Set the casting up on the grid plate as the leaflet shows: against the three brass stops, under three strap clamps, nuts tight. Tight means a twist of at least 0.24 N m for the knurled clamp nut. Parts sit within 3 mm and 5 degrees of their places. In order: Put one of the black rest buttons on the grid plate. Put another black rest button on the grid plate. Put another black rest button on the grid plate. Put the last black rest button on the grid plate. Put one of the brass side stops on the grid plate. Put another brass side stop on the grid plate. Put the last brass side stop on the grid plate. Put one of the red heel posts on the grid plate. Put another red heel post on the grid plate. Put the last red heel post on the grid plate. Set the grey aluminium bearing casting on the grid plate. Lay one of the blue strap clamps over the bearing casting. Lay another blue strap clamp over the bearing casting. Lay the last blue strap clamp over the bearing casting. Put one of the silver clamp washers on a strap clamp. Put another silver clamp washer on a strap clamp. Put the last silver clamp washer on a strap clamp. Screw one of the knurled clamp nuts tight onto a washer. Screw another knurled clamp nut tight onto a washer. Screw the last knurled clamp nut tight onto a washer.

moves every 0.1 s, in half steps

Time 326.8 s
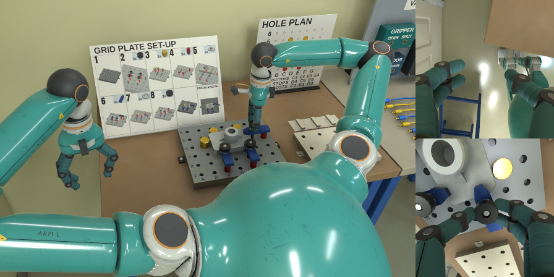C541 R536676471500600500516500599023t500480645i512520646m488520647e612616469 L434653389500600501591500541054t500536645i512466646m488465646e406617324

R500498500500610500500e500490496
R500498502500610498500
R500498502500612498500
R502498502502612500500
R502498500502610500500e500488494
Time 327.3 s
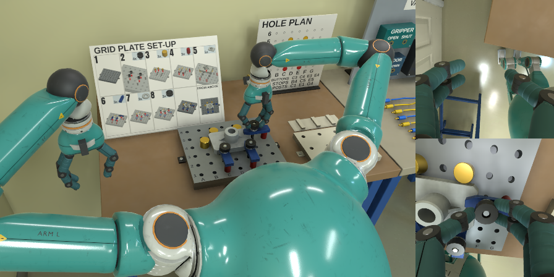C541 R536676471500600500593500536023t500480645i512520646m488520647e612614469 L434653389500600501591500541054t500536645i512466646m488465646e406617324

R502498500500610498500
R502498502500610498500
R504498500500610498500e500490496
R504498500502610500500
R504498500502610498500
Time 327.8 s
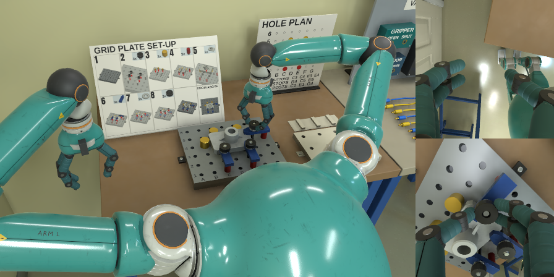C541 R536676472500600500578500437023t500480645i512520646m488520647e611612468 L434653389500600501591500541054t500536645i512466646m488465646e406617324

R504498500500610498500e500490496
R504498500500610500500
R504498498500610500500
R504498498500610498500e502488494
R504498498500610498500
